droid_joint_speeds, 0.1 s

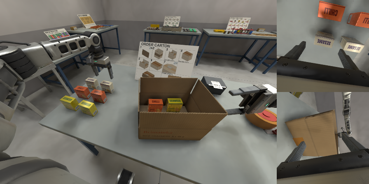R joints 50 45 -34 64 132 -106 5, 455 -234 177, -28 93 -24, -7 23 97, 110. L joints 93 53 -91 69 91 -89 14, 537 392 138, 5 -1 -100, 2 100 -1, 100. Torso joints 334. Base. Head 18 42. Camera 120 26 454, 71 23 -67, 31 -95 0

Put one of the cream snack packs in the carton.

[0.02, -0.02, -0.01, -0.03, -0.01, 0.00, 0.00, 0.00, -0.01, -0.02, 0.00, -0.05, 0.00, 0.01, -0.03, 0.09, 0.000, 0.000, 0.000, 0.00, 0.00, 0.00]
